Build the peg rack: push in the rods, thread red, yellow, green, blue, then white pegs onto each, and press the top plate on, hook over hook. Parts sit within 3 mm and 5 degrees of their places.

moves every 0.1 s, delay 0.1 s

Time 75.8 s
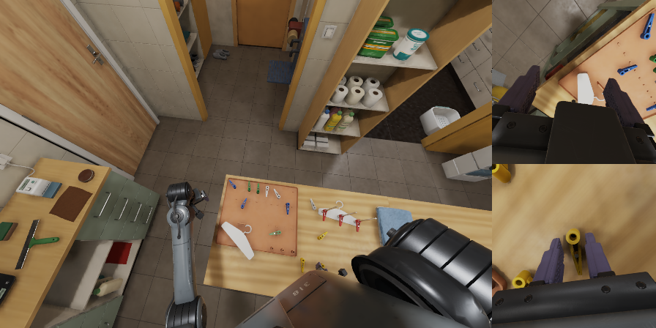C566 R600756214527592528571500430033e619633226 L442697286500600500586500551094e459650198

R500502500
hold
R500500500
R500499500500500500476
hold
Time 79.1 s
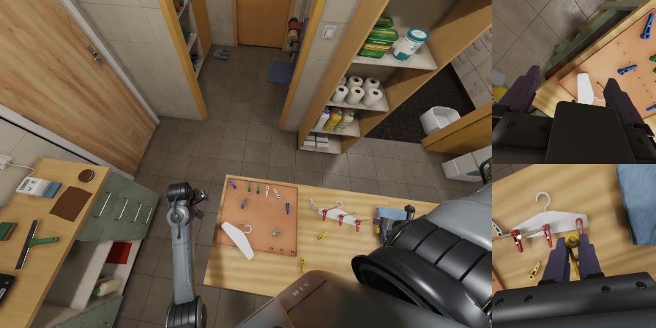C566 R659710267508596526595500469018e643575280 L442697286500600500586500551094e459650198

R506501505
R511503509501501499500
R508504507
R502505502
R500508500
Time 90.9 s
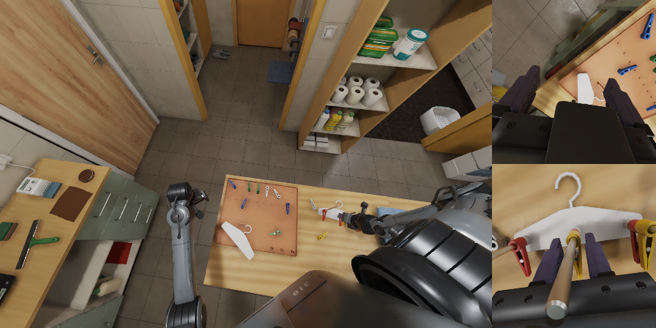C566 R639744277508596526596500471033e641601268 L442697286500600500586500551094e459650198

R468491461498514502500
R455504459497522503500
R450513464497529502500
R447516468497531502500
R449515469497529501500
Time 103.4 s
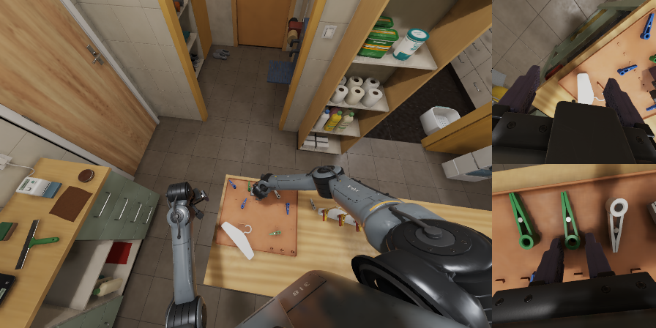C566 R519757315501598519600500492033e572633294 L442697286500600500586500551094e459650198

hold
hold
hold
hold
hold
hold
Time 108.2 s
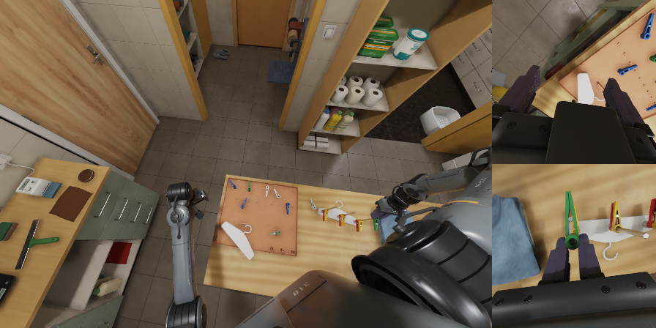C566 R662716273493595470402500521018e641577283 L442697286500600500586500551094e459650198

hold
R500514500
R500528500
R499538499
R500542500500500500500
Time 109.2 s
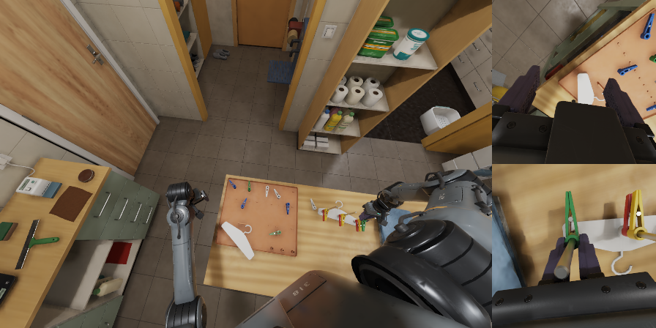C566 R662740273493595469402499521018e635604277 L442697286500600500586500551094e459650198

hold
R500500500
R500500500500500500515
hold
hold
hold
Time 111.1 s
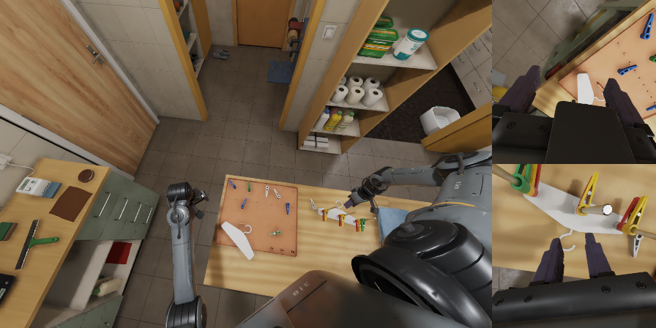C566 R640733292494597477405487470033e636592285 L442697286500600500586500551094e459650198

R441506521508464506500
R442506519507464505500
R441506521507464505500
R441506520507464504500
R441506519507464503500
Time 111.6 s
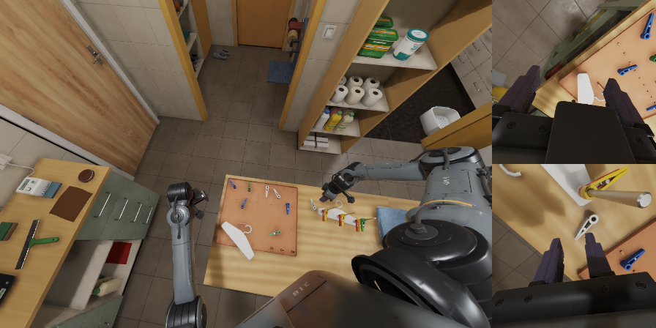C566 R607736303495599488448487415033e630597290 L442697286500600500586500551094e459650198

R440505516506464502500
R440505513507464501500
R439506508507464501500
R439506504506464500500e467519515
R438505504506464499500e462518516
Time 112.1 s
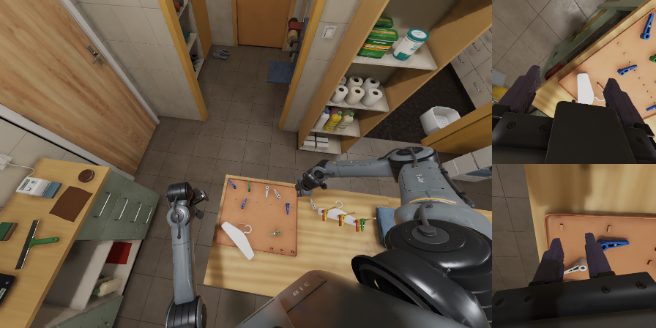C566 R578739311497600497508497400033e617608297 L442697286500600500586500551094e459650198

R438505505507464498500e459518514
R439506504507464497500e455517512
R439506503506464497500e451515511
R438505504506464496500
R439505504506465495500
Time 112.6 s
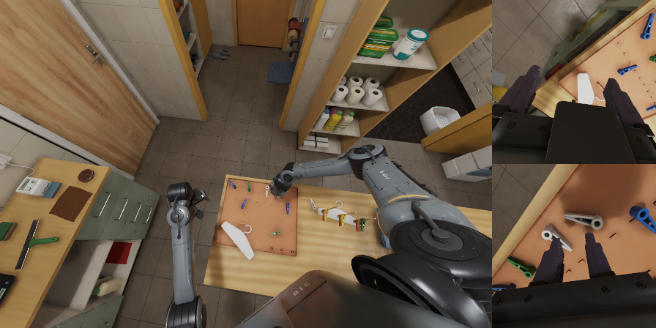C566 R540742314498600508576507435033e593617304 L442697286500600500586500551094e459650198

R440505503506465495500
R443504503505467494500
R455503503504474495500
R469502502503482497500
R486501501502491498500
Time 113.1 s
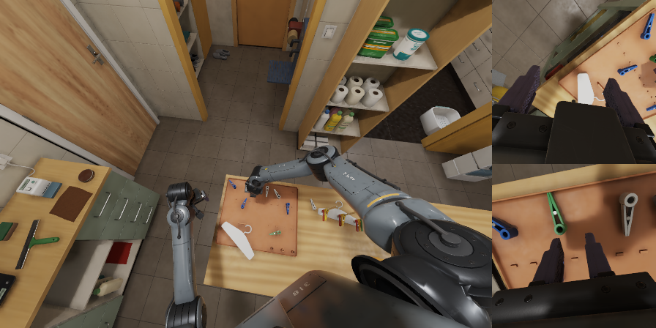C566 R509745316500598518600502492033e563622305 L442697286500600500586500551094e459650198

hold
hold
hold
hold
R500510502
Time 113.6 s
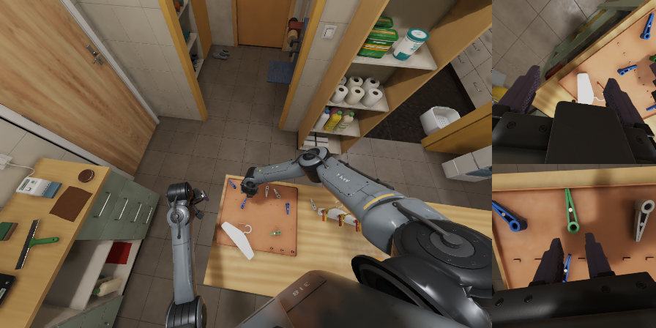C566 R505745316500598520600500500033e558622304 L442697286500600500586500551094e459650198

R500520503
R500523502
R500520503500501500500
R501516504
R500512503
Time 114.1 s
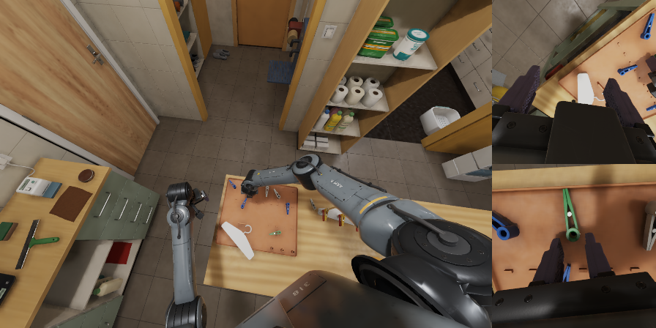C566 R505753317500598519600500500033e553627299 L442697286500600500586500551094e459650198

R500507501
hold
hold
R501499501500500500476
hold
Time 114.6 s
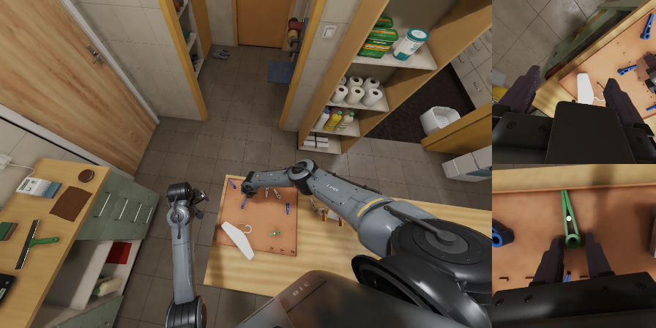C566 R505757318500598519600500499033e551629296 L442697286500600500586500551094e459650198

R500500500
hold
hold
hold
hold
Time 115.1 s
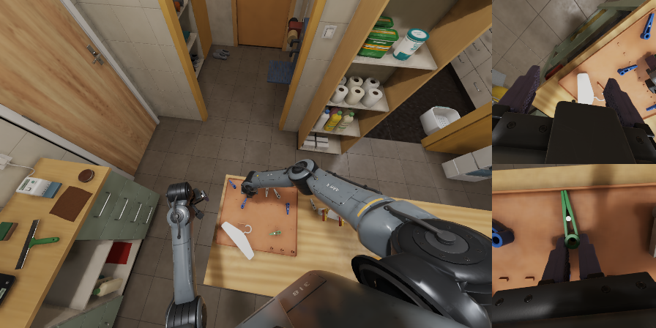C566 R505757318500598519600500499018e551629296 L442697286500600500586500551094e459650198

hold
R502487500500501501500
R506473499499505501500
R521464497498515503500e542480526
R534460491496526505500e559479523
R544457489495531506500e567479516
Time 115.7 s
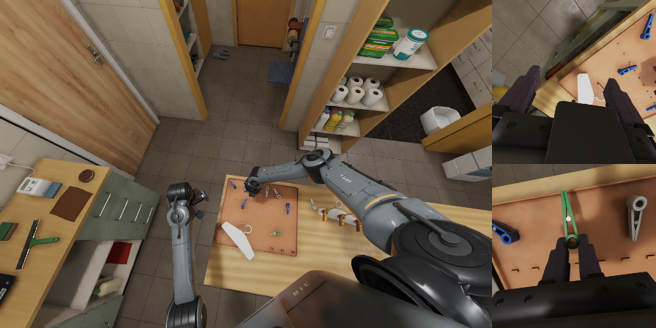C566 R511745316500598518598503483018e562624304 L442697286500600500586500551094e459650198

R545456489494533506500
R544456489494534505500
R544457489494534504500
R545457489494533504500
R546459488494534503500
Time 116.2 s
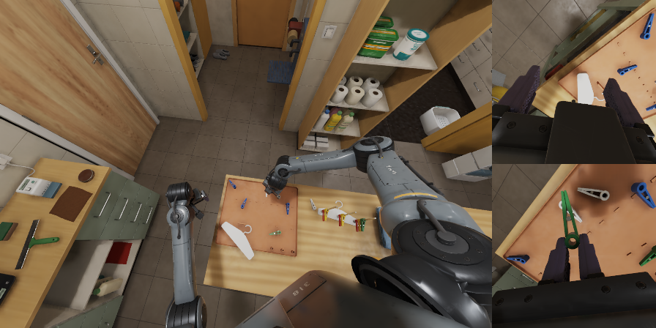C566 R535721311498600508569508428018e597611307 L442697286500600500586500551094e459650198

R547466488493536502500
R548475488493537502500
R550487487493537501500
R549496487493537501500
R548501488493537500500
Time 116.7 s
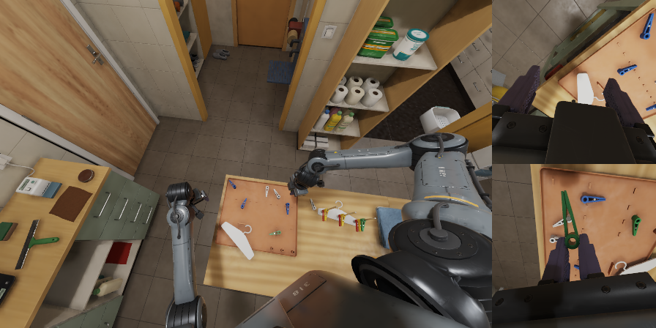C566 R562707304496600498507499400018e623595299 L442697286500600500586500551094e459650198

R549502488493537499500
R549503488493536498500
R549503488492536498500
R548503488492536497500
R548503488493536496500
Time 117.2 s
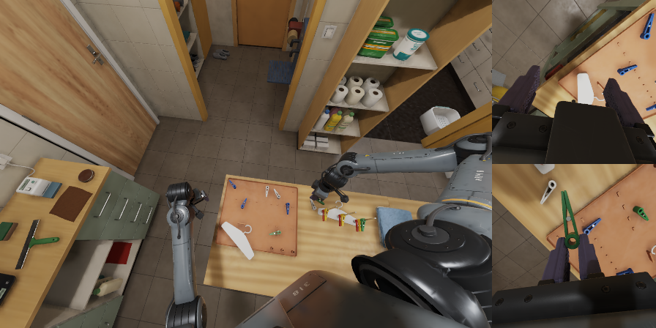C566 R589708297494599488440487421018e636581290 L442697286500600500586500551094e459650198

R548503488493536495500
R549502488492536495500
R548503488492536494500
R548503488492536493500
R548503487492535492500
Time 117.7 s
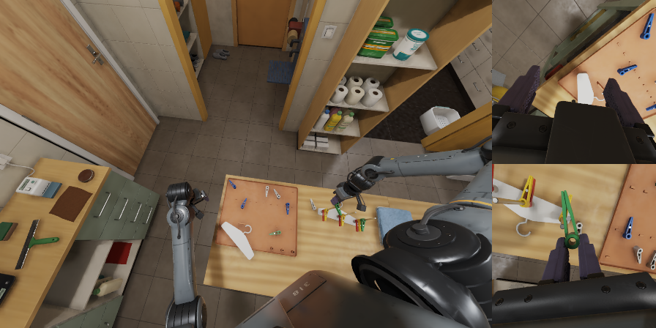C566 R613710291492597479404487474018e640573286 L442697286500600500586500551094e459650198

R545502489492533492500
R535501491494525494500
R524501494496517495500
R512501497498509497500
hold
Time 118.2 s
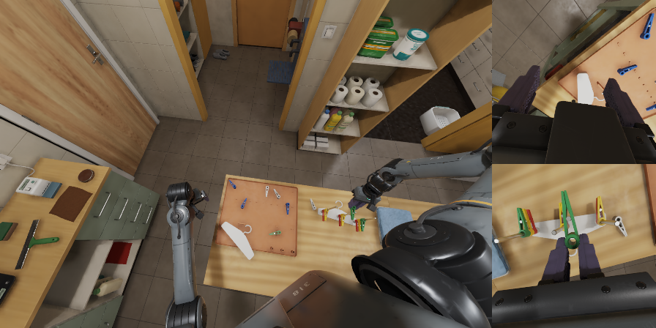C566 R634711286491595471404499527018e641571285 L442697286500600500586500551094e459650198

R500500500
R500500500500500500500
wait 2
R505501496
R510502491
R512501489
R511501490501500500500
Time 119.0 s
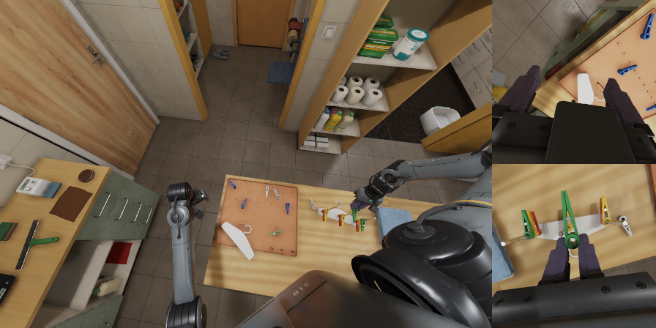C566 R637711283491595471405500530018e641571284 L442697286500600500586500551094e459650198

R507503494
R503505498
R500508500
R500511500
R499520500
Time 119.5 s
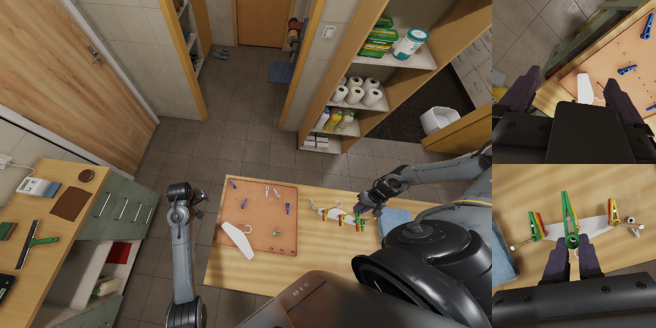C566 R640714281491595471405500530018e641572284 L442697286500600500586500551094e459650198

R500530500
R499540500e489539505
R500544500e484544507
R499540501
R500531501
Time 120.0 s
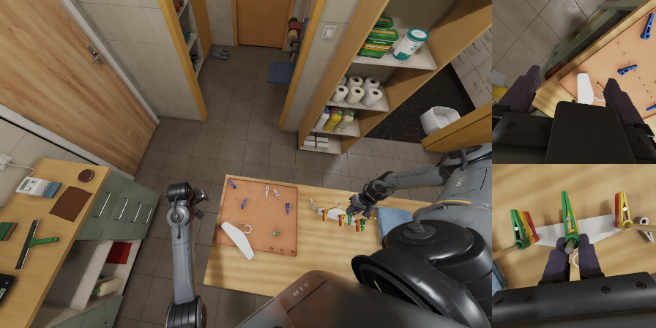C566 R640729281491595471405500530018e636590287 L442697286500600500586500551094e459650198

R501518499
hold
hold
hold
hold
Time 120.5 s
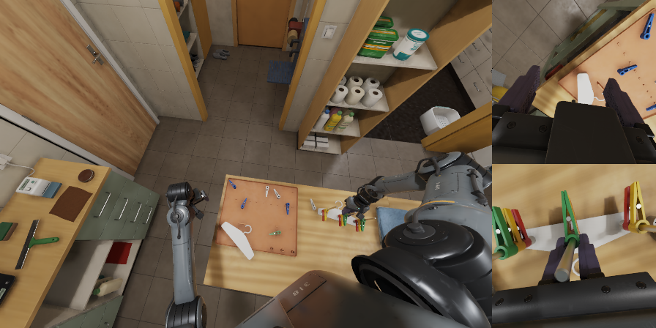C566 R640740281491595471405500530018e632599287 L442697286500600500586500551094e459650198

R500500500500500500515
hold
hold
hold
hold
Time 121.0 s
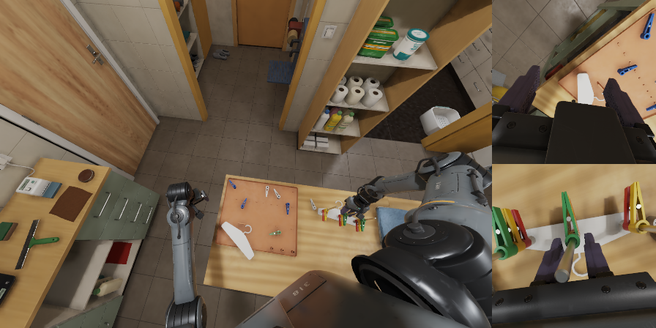C566 R640740281491595471405500530031e632599287 L442697286500600500586500551094e459650198

hold
R501486504
R502470506
R503453506
R498444501500499501500
R487447497501493501500
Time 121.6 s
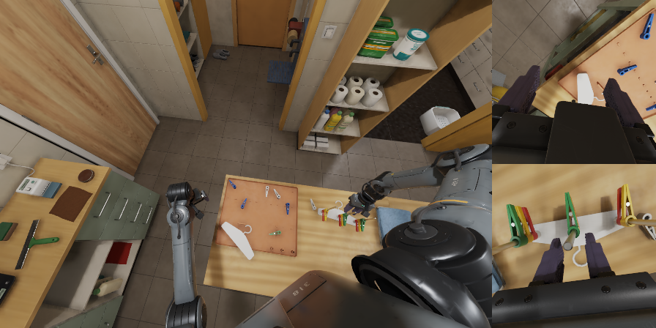C566 R640728282491596472405500530033e637587287 L442697286500600500586500551094e459650198

R472458492503484501500
R455478487505475501500
R444496485506468501500
R439510484506465500500
R441518484505466499500
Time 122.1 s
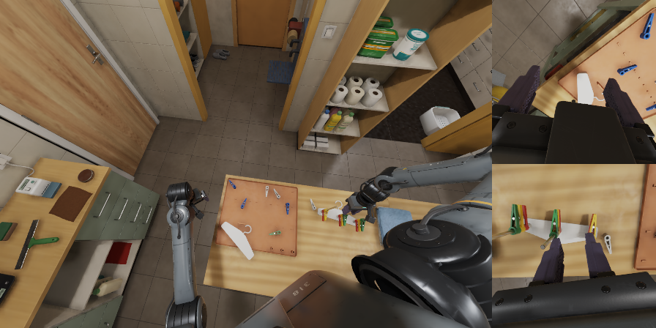C566 R623710278499597477400498494033e641570284 L442697286500600500586500551094e459650198

R443523484503467498500
R444525485503467497500
R444525486502467497500e466558516
R444525485500467496500e456560516
R444525486500467495500e447561513
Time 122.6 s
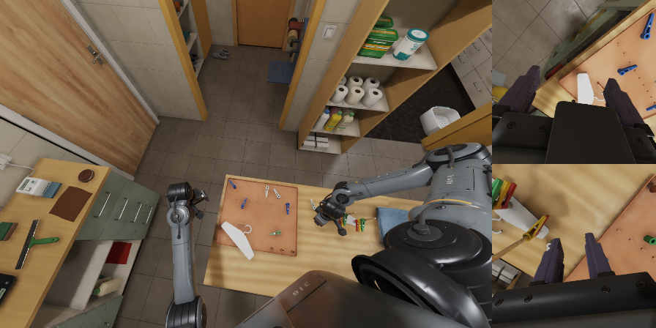C566 R591722269514598488424503435033e630596291 L442697286500600500586500551094e459650198

R444526484499467494500e438561508
R444525485498468494500e429557502
R444525486497468493500e423551496
R445525486496468492500e419544488
R448523485496471492500e420534482
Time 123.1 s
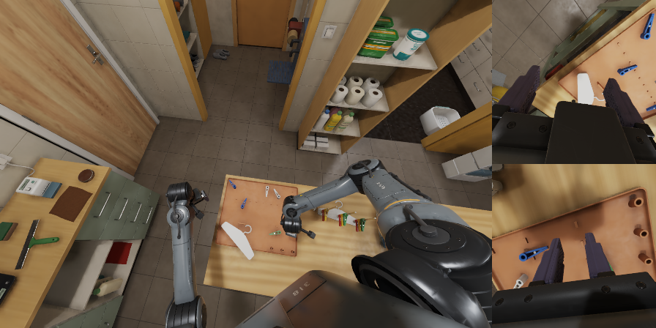C566 R560736261529596500478506403033e595627294 L442697286500600500586500551094e459650198

R459518488496477493500
R472512492497484495500
R487506496499492497500
hold
hold
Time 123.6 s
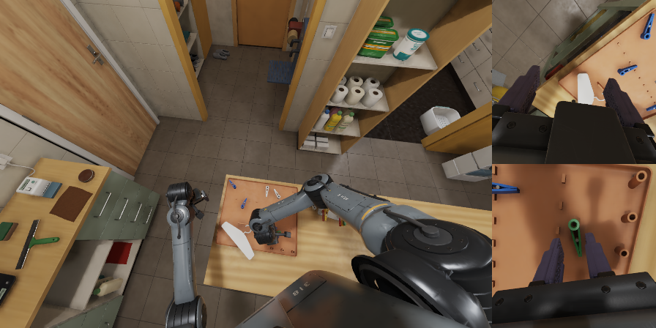C566 R540745256538592507517500401033e565639286 L442697286500600500586500551094e459650198

hold
R505510500499500500500
R509519501499499500500
R511520501
R508518501
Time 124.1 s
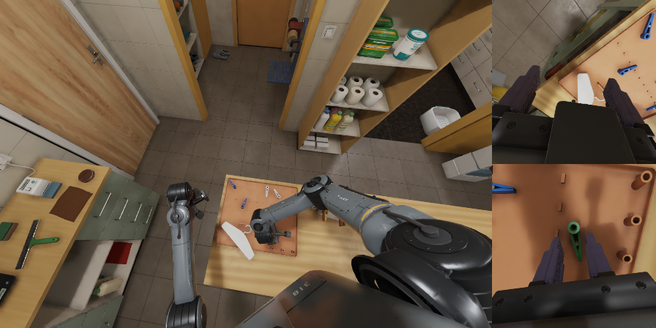C566 R543749256538592506517500402033e566639285 L442697286500600500586500551094e459650198

R506516501
R505512501
R503506500
hold
R500500500
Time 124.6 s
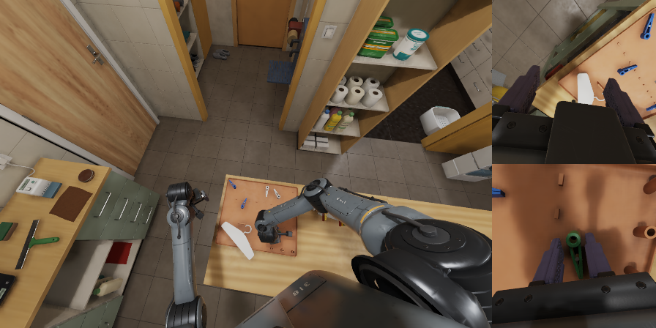C566 R546757257538592506518500402033e566640283 L442697286500600500586500551094e459650198

hold
R500500501500500500476
hold
R500500500
hold
hold
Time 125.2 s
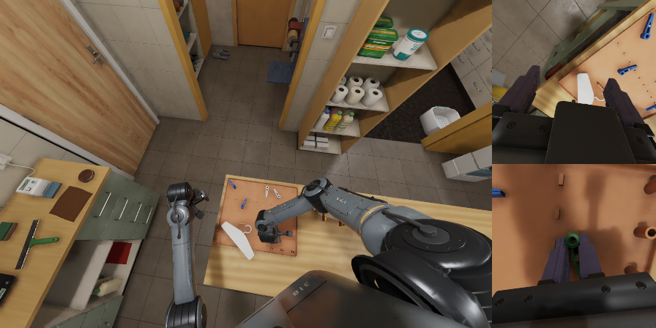C566 R546757257538592506518500402018e566640284 L442697286500600500586500551094e459650198

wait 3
R501488502
R505477506
R517473520
R528472534e531478529
R534472542e535472531
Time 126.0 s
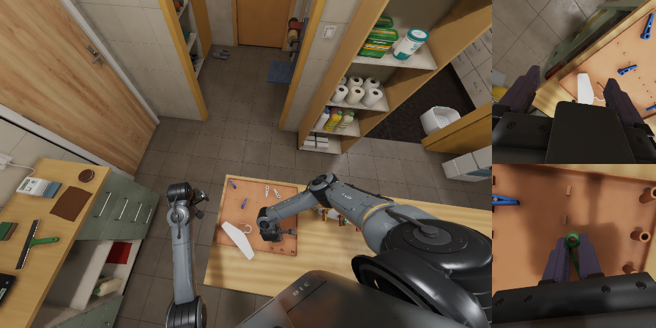C566 R549749260538592506518500402018e572637289 L442697286500600500586500551094e459650198

R535474543e538469527
R536474540500498500500e540467522
R538473538499496501500e542464518
R542473530498489502500e548459513
R546473520497481503500e554455506
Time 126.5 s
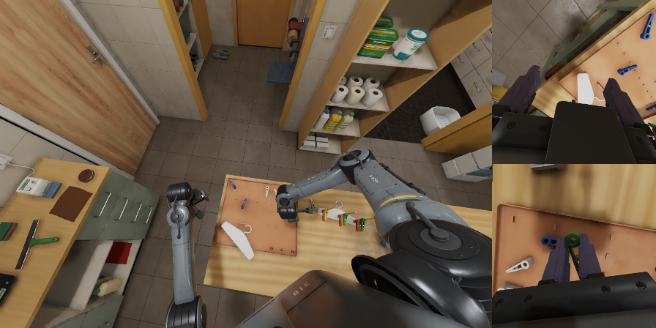C566 R569733283537593507521499402018e594619303 L442697286500600500586500551094e459650198

R546476507496474505500e556453497
R543478498496470505500e553452491
R538480492497470504500e547455486
R534482492499472504500e543459480
R533483493499473504500e539464474
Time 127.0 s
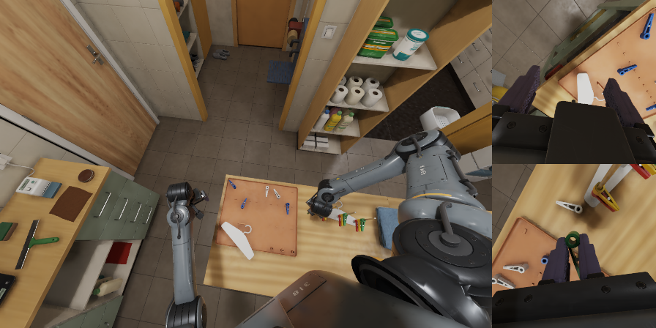C566 R592720286525596516564496423018e622594301 L442697286500600500586500551094e459650198

R533483493500473503500e538466468
R533484493501474502500e532471467
R529486495502477501500
R521489497502482501500
R512494499501490501500
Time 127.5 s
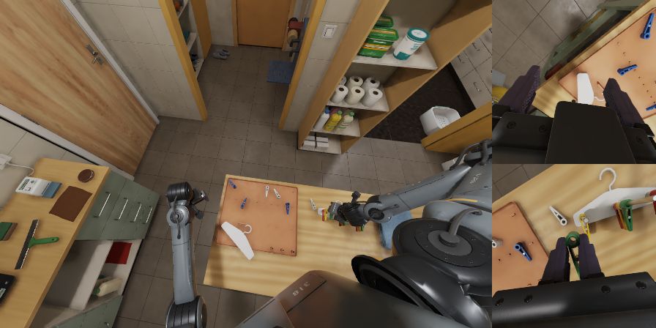C566 R609712282512596523591499458018e640577285 L442697286500600500586500551094e459650198

hold
hold
hold
hold
R506501505500502500500
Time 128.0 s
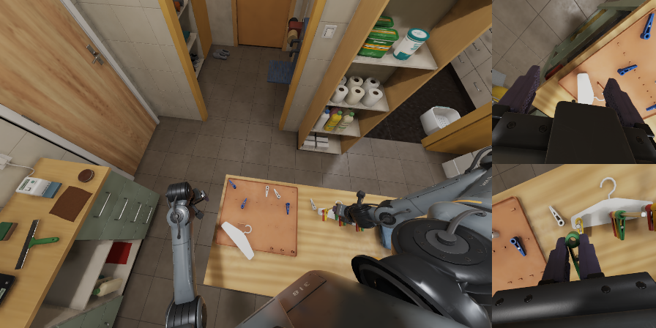C566 R613709282508596526595500469018e642574283 L442697286500600500586500551094e459650198

R511502510500504500500
R509504508500503500500
R503505502
R499507500
R500511500
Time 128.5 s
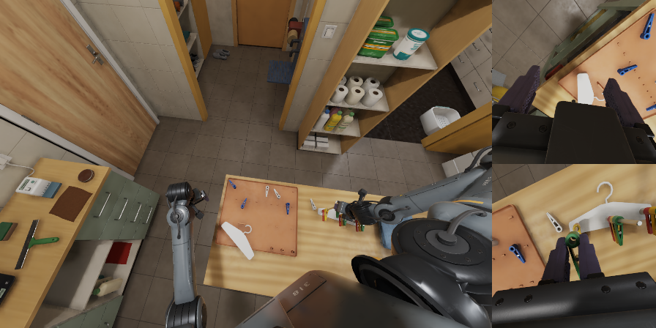C566 R616711285509596526594501466018e642574283 L442697286500600500586500551094e459650198

R500521500e491520509
R500531500e489529509
R500539499
R500543500
R499540500
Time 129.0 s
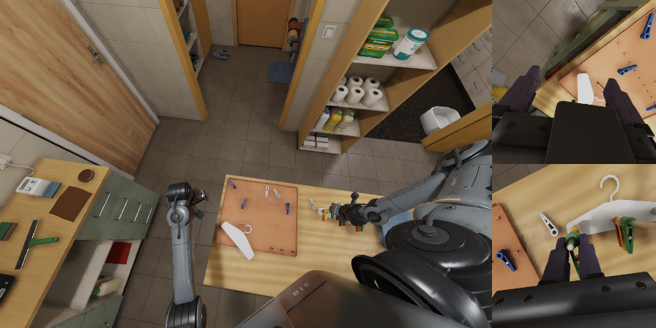C566 R616727285509596526594501466018e636587288 L442697286500600500586500551094e459650198

R499532500
R500517500
hold
R501500500
hold
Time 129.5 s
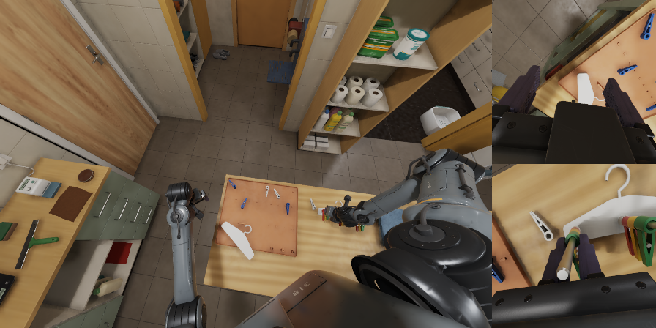C566 R616739285509596526594500466018e630600289 L442697286500600500586500551094e459650198

R500500500500500500515
hold
hold
hold
hold
hold
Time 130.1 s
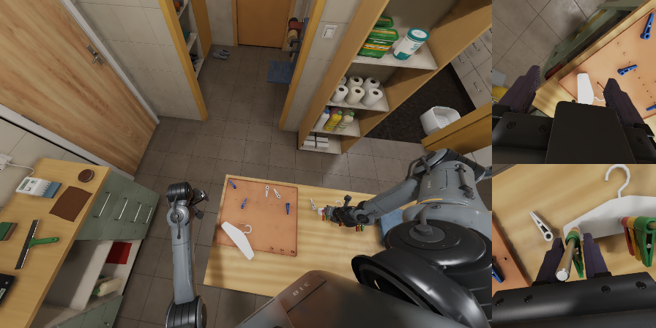C566 R616739285509596526594500466033e630600289 L442697286500600500586500551094e459650198

hold
hold
R498489495
R494478490
R480479486500497500500
R462486486499494500500
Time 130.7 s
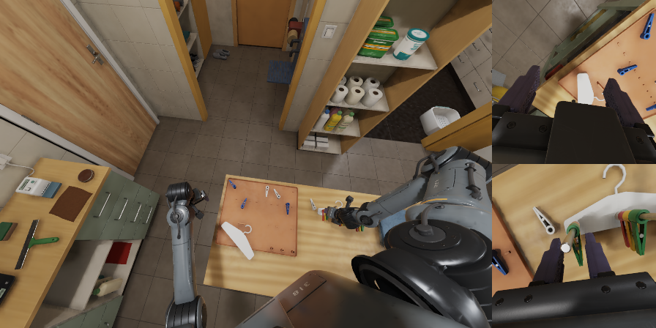C566 R614732282509596526594500466033e632596289 L442697286500600500586500551094e459650198

R448496498498490499500
R444504514498488499500e481514514
R441507522498487500500e476516517
R442508521498487500500e474517516
R442507520498487500500e472517516
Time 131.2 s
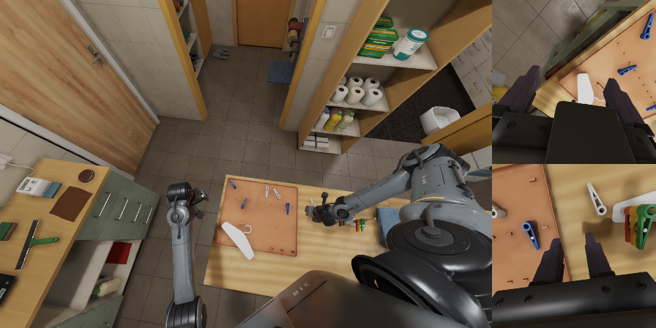C566 R585733286504597524599499487033e625601294 L442697286500600500586500551094e459650198

R442507521498487500500
R441507521498487499500
R442507520498487499500
R442507520498487500500
R442507521499487500500
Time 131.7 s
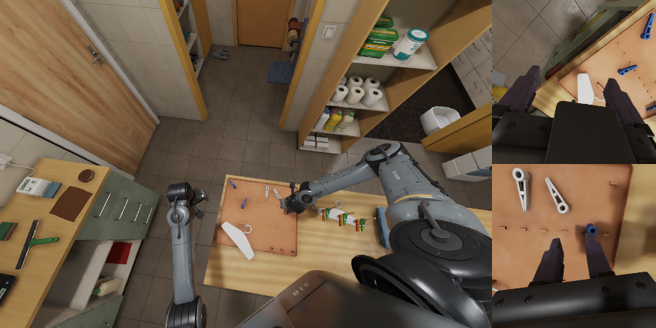C566 R553737297499598521599498512033e607611302 L442697286500600500586500551094e459650198

R442507521499487500500
R442507520499487500500
R442507521499487500500
R442507520499486500500e449507505
R442506521500486501500
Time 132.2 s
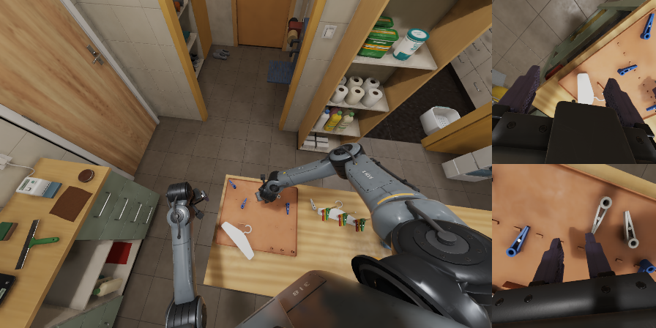C566 R524741307495598519594498534033e583619306 L442697286500600500586500551094e459650198

R442506521500487501500
R444507519500488501500
R446506518500488501500
R458504515500490500500
R472503511500493500500
